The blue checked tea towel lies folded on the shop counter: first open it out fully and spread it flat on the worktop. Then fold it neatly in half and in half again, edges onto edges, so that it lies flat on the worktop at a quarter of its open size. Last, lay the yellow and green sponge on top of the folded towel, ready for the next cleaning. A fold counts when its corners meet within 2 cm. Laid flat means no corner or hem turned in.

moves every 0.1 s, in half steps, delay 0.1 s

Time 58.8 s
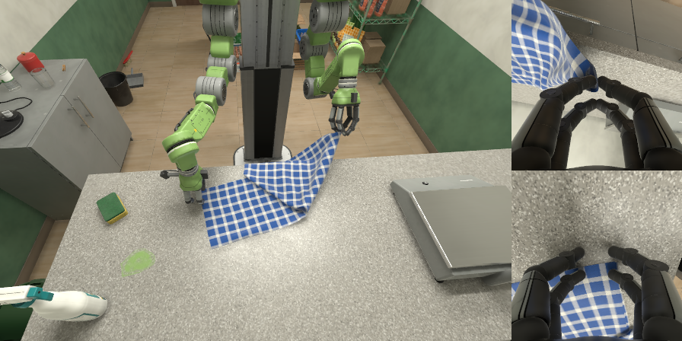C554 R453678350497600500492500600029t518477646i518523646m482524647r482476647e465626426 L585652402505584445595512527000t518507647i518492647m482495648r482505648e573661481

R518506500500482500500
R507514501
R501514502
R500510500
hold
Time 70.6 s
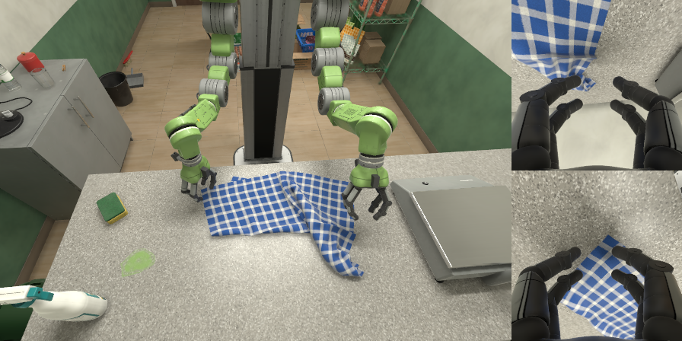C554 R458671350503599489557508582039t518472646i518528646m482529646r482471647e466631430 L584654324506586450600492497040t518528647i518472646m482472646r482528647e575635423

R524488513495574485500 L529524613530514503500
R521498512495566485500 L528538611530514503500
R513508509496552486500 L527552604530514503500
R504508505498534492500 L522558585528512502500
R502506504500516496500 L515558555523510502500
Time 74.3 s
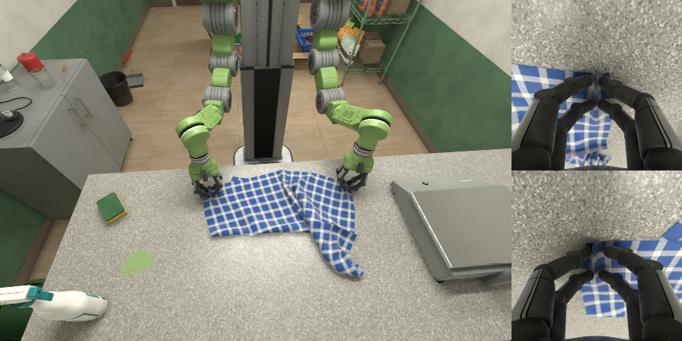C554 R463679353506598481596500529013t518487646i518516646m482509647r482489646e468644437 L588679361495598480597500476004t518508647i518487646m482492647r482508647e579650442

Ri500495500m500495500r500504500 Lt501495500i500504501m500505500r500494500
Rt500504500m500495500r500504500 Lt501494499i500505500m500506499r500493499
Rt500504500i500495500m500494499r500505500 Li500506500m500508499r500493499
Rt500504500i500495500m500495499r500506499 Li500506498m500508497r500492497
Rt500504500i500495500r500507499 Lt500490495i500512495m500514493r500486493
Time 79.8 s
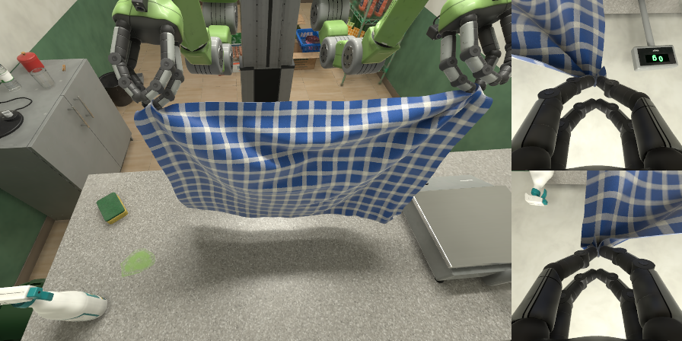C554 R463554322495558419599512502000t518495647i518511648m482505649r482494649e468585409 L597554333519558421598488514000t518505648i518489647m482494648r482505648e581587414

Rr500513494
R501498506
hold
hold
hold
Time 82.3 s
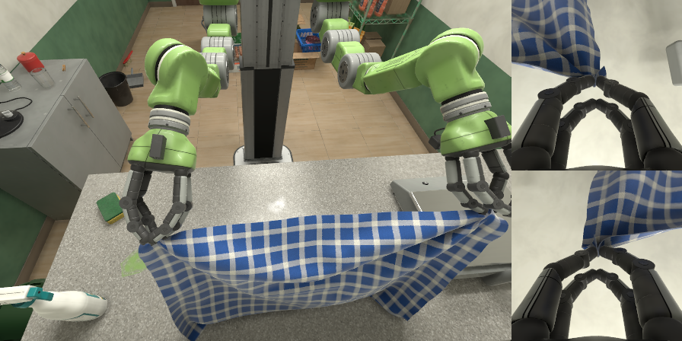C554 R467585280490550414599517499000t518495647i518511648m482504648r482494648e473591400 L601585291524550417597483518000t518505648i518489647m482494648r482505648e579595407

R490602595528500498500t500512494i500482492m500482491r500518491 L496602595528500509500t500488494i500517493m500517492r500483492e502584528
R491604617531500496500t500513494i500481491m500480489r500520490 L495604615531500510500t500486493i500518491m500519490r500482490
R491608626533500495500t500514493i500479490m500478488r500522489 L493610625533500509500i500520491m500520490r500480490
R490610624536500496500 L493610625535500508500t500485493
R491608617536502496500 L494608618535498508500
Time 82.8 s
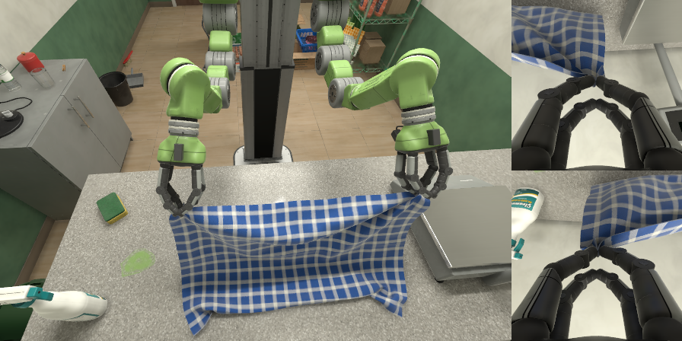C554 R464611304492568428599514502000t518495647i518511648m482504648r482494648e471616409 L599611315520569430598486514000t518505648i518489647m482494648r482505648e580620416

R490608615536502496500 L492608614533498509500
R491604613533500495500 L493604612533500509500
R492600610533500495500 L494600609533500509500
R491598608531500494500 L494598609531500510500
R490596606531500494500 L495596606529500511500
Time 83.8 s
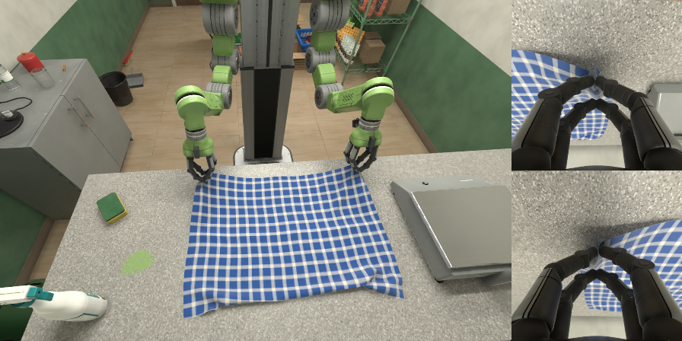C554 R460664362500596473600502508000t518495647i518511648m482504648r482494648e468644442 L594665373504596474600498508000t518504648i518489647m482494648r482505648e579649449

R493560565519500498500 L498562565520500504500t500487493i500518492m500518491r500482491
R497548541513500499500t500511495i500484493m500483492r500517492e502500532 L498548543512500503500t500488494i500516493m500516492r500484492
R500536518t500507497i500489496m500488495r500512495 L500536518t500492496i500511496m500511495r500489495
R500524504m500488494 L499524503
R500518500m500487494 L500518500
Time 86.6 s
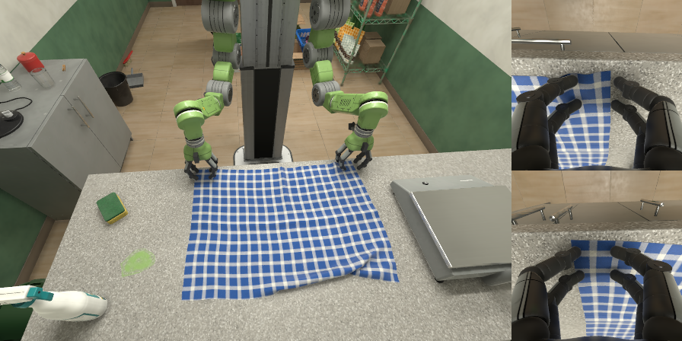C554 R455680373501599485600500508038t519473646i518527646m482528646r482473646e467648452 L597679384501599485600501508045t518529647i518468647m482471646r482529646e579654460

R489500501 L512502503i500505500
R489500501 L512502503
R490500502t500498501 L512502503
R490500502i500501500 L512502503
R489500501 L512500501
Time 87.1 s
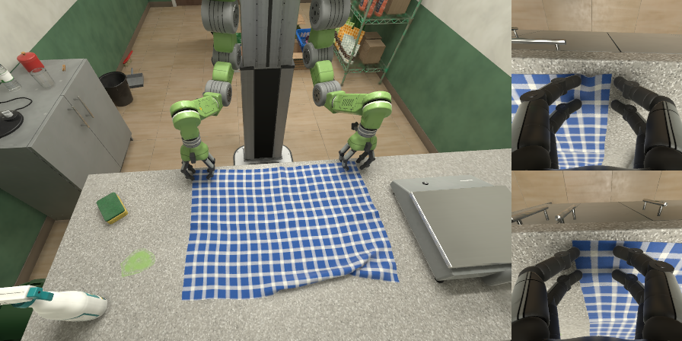C554 R452679373501599485600500508042t518471647i518529647m482529646r482471647e466648451 L600679385501599485600501508041t518529647i518472646m482471646r482529646e580654460

R494492501 L508492503
R498478501 L505480502
R499458503 L501458502i500499500
R499442503t500501499i500499500 L501442502i500498500
R499454503 L500454504
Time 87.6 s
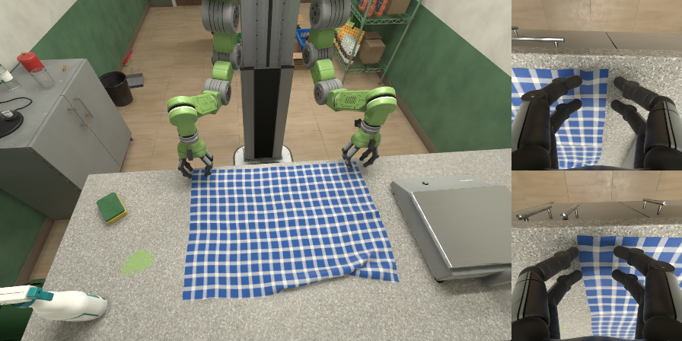C554 R451674372501599485600500508044t518470647i518530647m482529646r482471647e465645450 L601674384501599485600500508040t518529647i518473647m482471646r482529646e581651459

hold
R501496502 L501496502
hold
R500498500500498500500t500501500i500499500m500499500r500501500 L500498500t500499500i500501500m500501500r500499500
R501490493499486503500t500503500i500495499m500496500r500505499 L499490494501514497500t500497499i500505499m500505499r500496499
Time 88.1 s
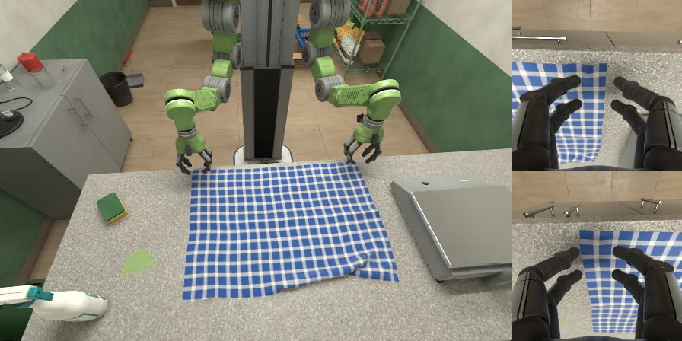C554 R451670372501599485600500508042t518471646i518529647m482529646r482471647e465642449 L601670385501599485600500508042t518529647i518471647m482471646r482529646e581646458

R501480484500468504500t500501500i500499500m500499500r500501500 L500480482500532496500t500499500i500501500m500501500r500499500
R504474467499450507500 L500474467501550493500
R505474454500438509500 L503474454499562489500
R508474446499432512500 L501476446499568489500
R508476446499430512500 L502476444499570489500
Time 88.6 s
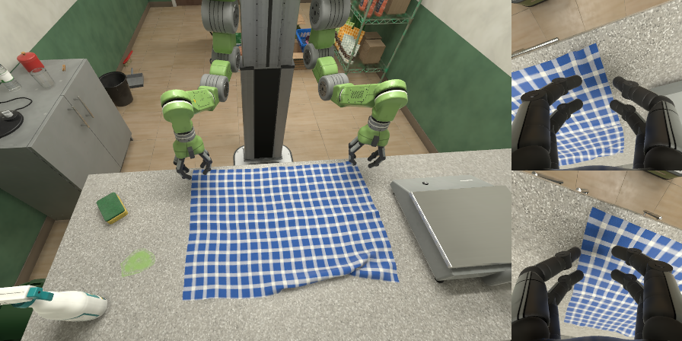C554 R452665366502599486592504540039t518472646i518527647m482528646r482473647e465636443 L601665378501599485597495476039t518528646i518473647m482473646r482527646e582640452

R508478446498430510500 L503478445501570488500
R506480446498430510500 L501480446499570489500
R506480446496430511500 L501480446499570489500
R508482446496432511500 L503480445499568489500
R508482446498432510500 L502482444499568489500
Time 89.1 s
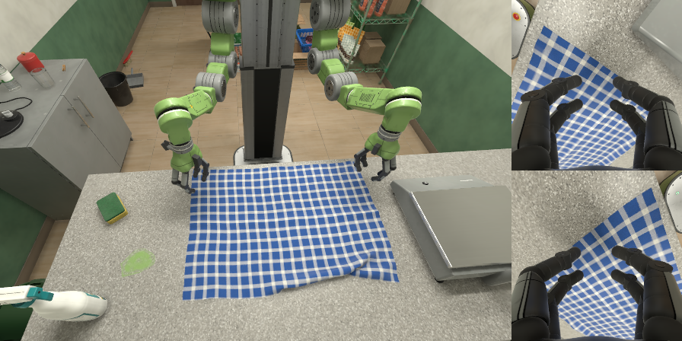C554 R453660349501599486544512589039t518472646i518528647m482528646r482472647e464626431 L602660361501599486558488419039t518528647i518473647m482472646r482527646e584631440

R506484446498432510500 L502484444499568489500
R505486454497440508500 L502486453498560492500
R504488463496454506500 L501488464498546492500
R504492480497474504500 L500492482497526495500
hold
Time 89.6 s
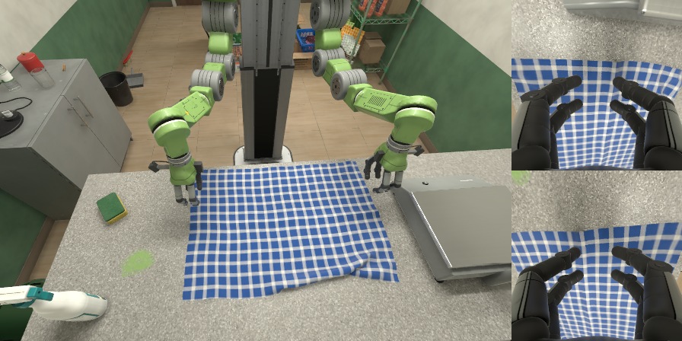C554 R455657337501599486494514599039t518472646i518528647m482528646r482472647e464616420 L602657349501599486510486402039t518528647i518473647m482472646r482527646e585621429

R500498504498498501500 L502496504498502501500
hold
hold
hold
hold
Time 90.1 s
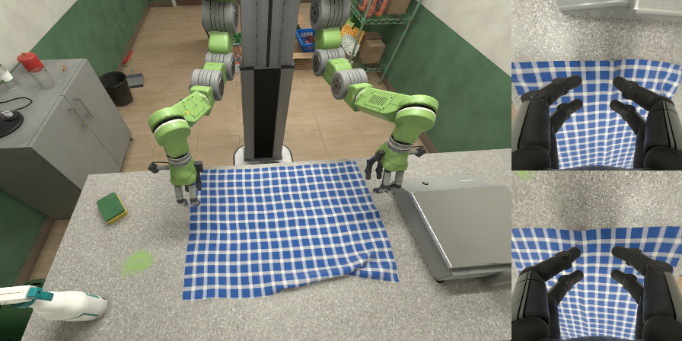C554 R455656336501599485492515599039t518472646i518528647m482528646r482472647e464616420 L603656348501599485508485401039t518528647i518473647m482472646r482527646e585621429

hold
R500498500 L498498501
hold
L501500502
hold
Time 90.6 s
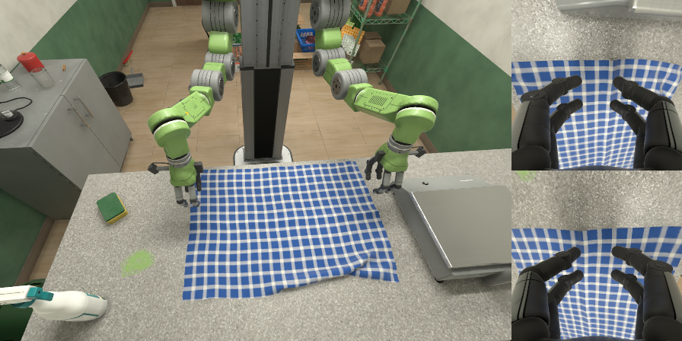C554 R455656336501599485492515599039t518472646i518528647m482528646r482472647e464616419 L602656348501599485508485401039t518528647i518473647m482472646r482527646e585621429

hold
R502490481487486506500 L498490481488514493500
R506482457475472512500 L497482455477530484500
R510476436465458519500 L494476432467544478500
R511474424459452526500 L493472419462550471500
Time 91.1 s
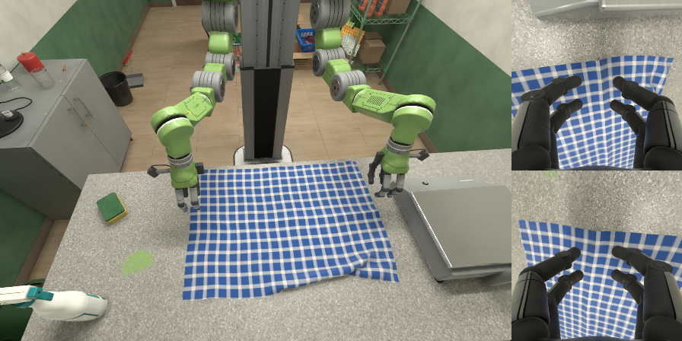C554 R456655331499597477482523596039t518472646i518528647m482528646r482472647e465617419 L603655343504597477497477403039t518528647i518473647m482472646r482527646e585622428

R514472416455450532500 L493470415459552464500
R515472415455452537500 L492470413459552460500
R514470416457454540500 L492470413459550455500
R514470416456456543500 L494470412459548451500
R512472417456460547500 L493472415462544447500
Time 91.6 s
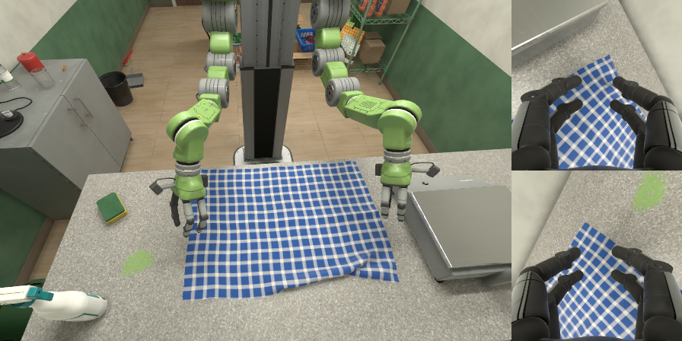C554 R459647306490579439432540562039t518472646i518528647m482528646r482472647e469623418 L601647317516578440441458431039t518528647i518473647m482472646r482527646e581627426

R514472416458462551500 L493472415463540445500
R513472414459466555500 L494472412464536442500
R511474415459470555500 L493474415466530441500
R511478430465478547500 L493476428471524447500
R509482449473484537500 L495482447478516457500
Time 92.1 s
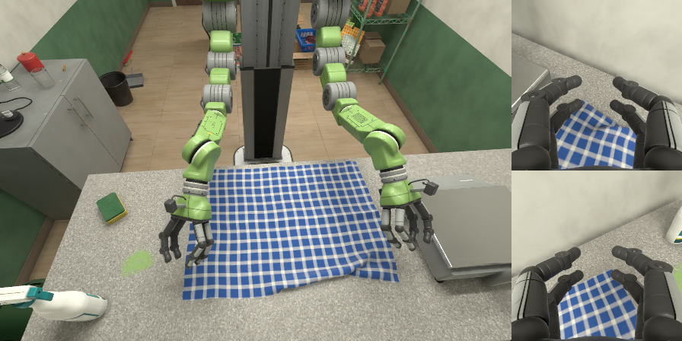C554 R462640283485547413405517526039t518472646i518528647m482528646r482472647e472626415 L600640294524547415408482465039t518528647i518473647m482472646r482527646e578629423

R506488475484492523500 L496488473486510476500
R502494495 L497494495
R500496504
hold
hold
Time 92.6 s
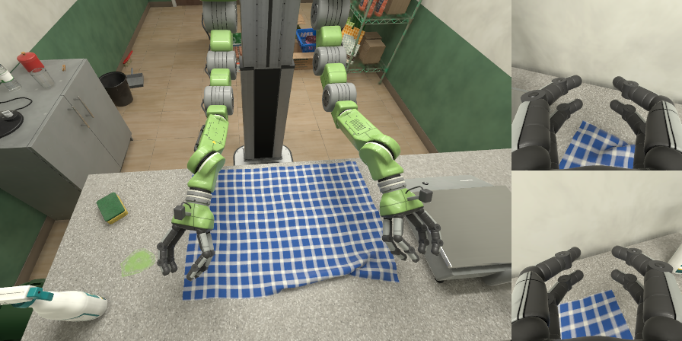C554 R463637278484536408402506520039t518472646i518528647m482528646r482472647e473626412 L600637288525536410404494471039t518528647i518473647m482472646r482527646e577628421

hold
R499502503 L501502502
R499512503e500506496 L501512502e500508496
R500528504e500522496 L500526504e500524496
R500542504e500534496 L500542504e498536496
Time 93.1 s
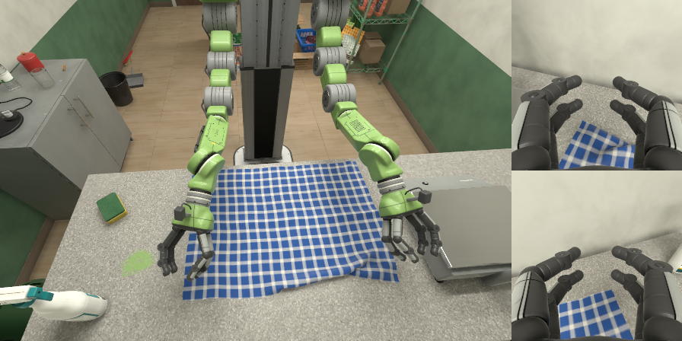C554 R463640278483536408402506520039t518472646i518528647m482528646r482472647e473627412 L600640288525536410404493471039t518528647i518473647m482472646r482527646e577629421

R501546502e500538496 L499548503e499538498
R501544502e500538496 L501544502e500536496
R500538504e500536496 L499538503e500536496
R500536504e498534496 L500536504e500534496
R500534504e500532496 L500534504e500532496
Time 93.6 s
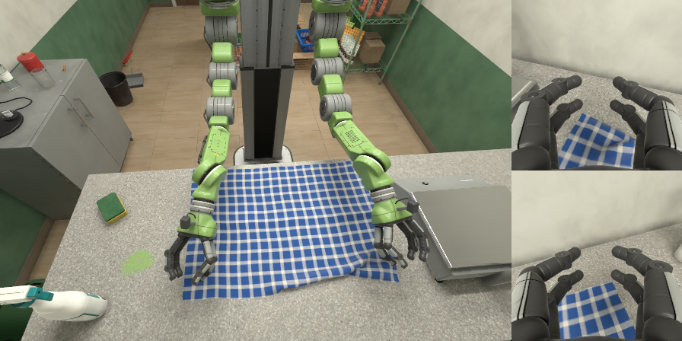C554 R463651278483536408402506520039t518472646i518528647m482528646r482472647e473637413 L600651288525536410404493471039t518528647i518473647m482472646r482527646e577640421

R499532503e499532494 L502534504e500532496
R499534503e500534496 L501534502e500532496
R501538502e500536496 L499538503e500534496
R502538504e500536496 L499536503e500536496
R500532504e500534496 L500532504e500534496
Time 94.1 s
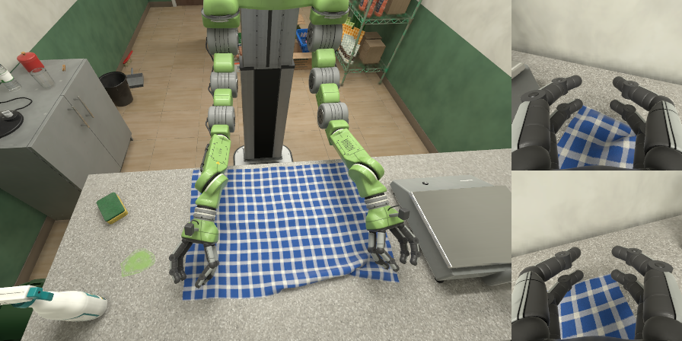C554 R463662278484536408402506520039t518472646i518528647m482528646r482472647e473647412 L600661288525536410404493471039t518528647i518473647m482472646r482527646e577650421

R500520504e500528496 L502520504e500528496
hold
L499498503
hold
hold
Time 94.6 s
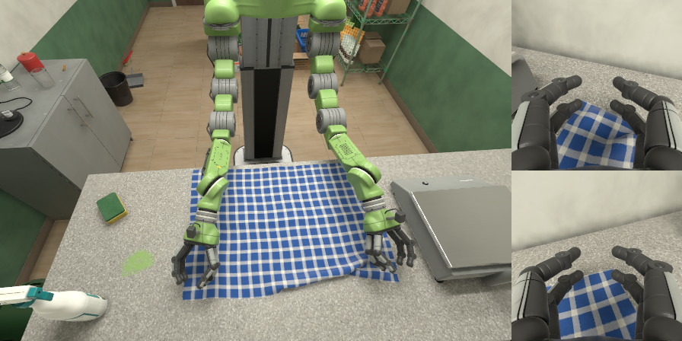C554 R463665278483536408402506520039t518472646i518528647m482528646r482472647e473653412 L600665288525536410404493471039t518528647i518473647m482472646r482527646e577656421

hold
R499516483 L501516484
R498534463 L503534463
R497548461 L502548462
R498550472 L502552471
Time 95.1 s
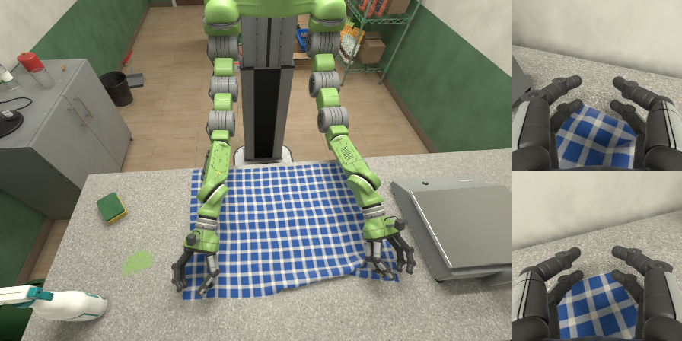C554 R463670273483536408402506520039t518472646i518528647m482528646r482472647e473650409 L600670283525536410405493471039t518528647i518473647m482472646r482527646e578652418

R499536489 L501538488
R501516502 L500516500
R500506509 L500504509
hold
hold
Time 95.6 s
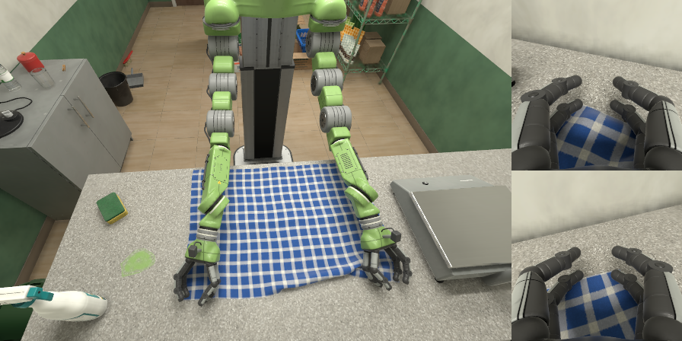C554 R463677270484536408402506520039t518472646i518528647m482528646r482472647e473645405 L600677280525536410404494471039t518528647i518473647m482472646r482527646e578647413

hold
Rm500500501
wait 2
L499498507
Rm500501500
hold
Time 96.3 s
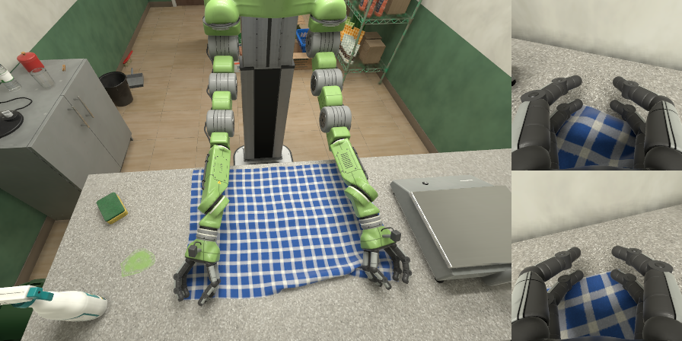C554 R463677270483536408402506520039t518472646i518528647m482527647r482472647e473645404 L600677280525536410404493471039t518528647i518473647m482472646r482527646e578647414

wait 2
L500500504m500499501
R500502504m500501500 L502502504
L506502504
L512502503
Rm500502501 L516502501
L517502499m500498500
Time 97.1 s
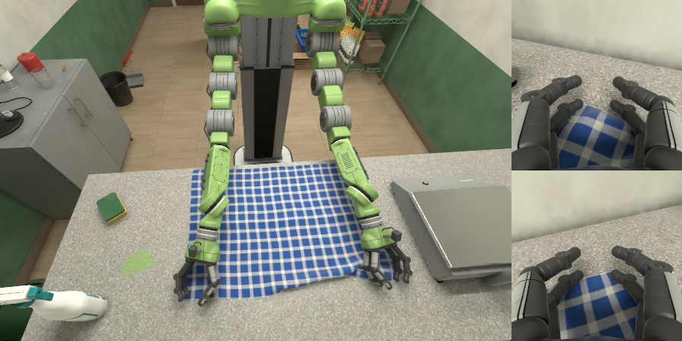C554 R463677269483536408402506520039t518472646i518528647m482527646r482472647e473644404 L601677280525536410404494471039t518528647i518473647m482473647r482527646e578647413

L518502500
L518502500
L518502500m500497500
L516502501
Rm500502500 Lm500496501
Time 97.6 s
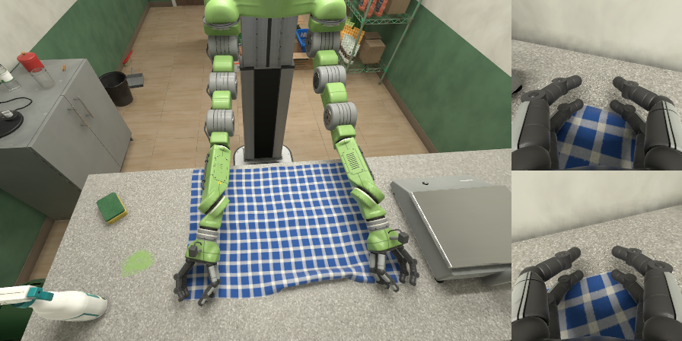C554 R463677269483536408402506520039t518472646i518528647m482528647r482472647e473644404 L606677279525536410404494471039t518528647i518473647m482473646r482527646e581641411

hold
hold
hold
R499498507 L501496506
R499484507e500484500 L501484506m500496501e500486500
R500466504e499464498 L501464506e500470500
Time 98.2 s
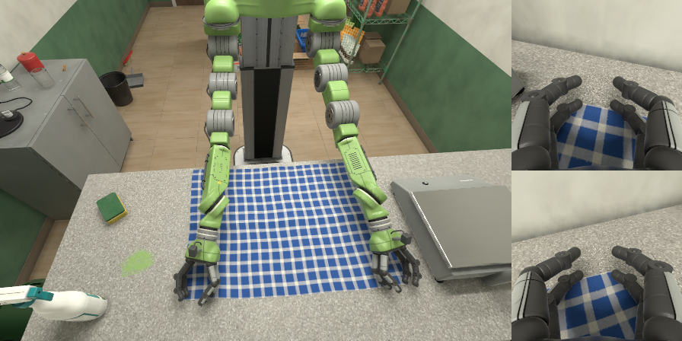C554 R463677270483536408402506520039t518472646i518528647m482528646r482472647e473645404 L607677278525536410405494471039t518528647i518473647m482472647r482527646e581639410

R500448504m500501500e500452496 L500448509m500499500e501460502
R500448509m500499500e501450497 L499448512m500502499e500454500
R500460509e500454496 L499460512e501454497
R499480507 L500478509
Lm500501500
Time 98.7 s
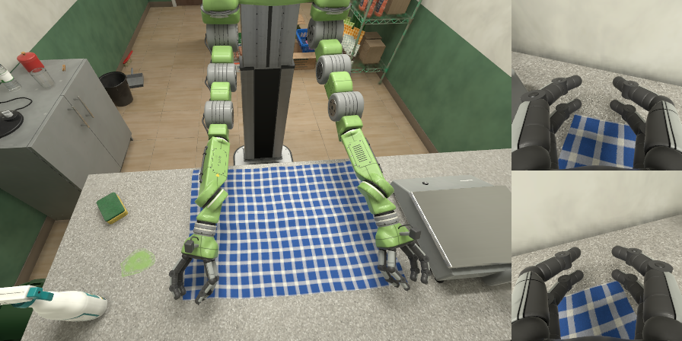C554 R463666270483536408402506520039t518472646i518528647m482529647r482472647e473635404 L607667278525536410405493471039t518528647i518473647m482471646r482527646e581630411

hold
hold
hold
R498490528509506487500 L500488529507494514500
R496484548520512473500 L499482549516488530500e499556531
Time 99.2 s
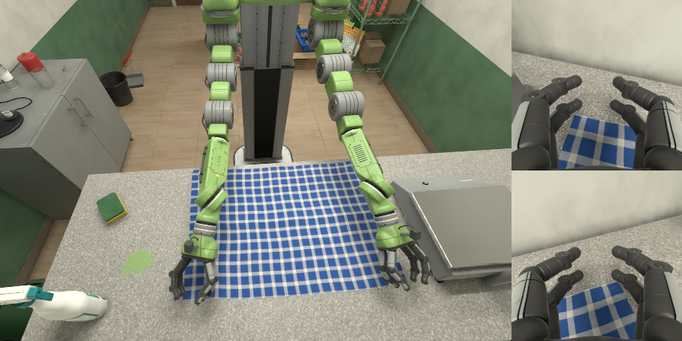C554 R463667269483536408402506520039t518472646i518528647m482528647r482472647e473634404 L607667278525536410404493471039t518528647i518473647m482472646r482527646e581629410

R493482570530518460500 L495482573527482543500e498556529
R490482582537526452500 L494482587534474553500
R492486590543532446500 L493486594538466557500
R492492592546538447500 L494494596542460557500
R492498590548542451500 L497498592543456553500
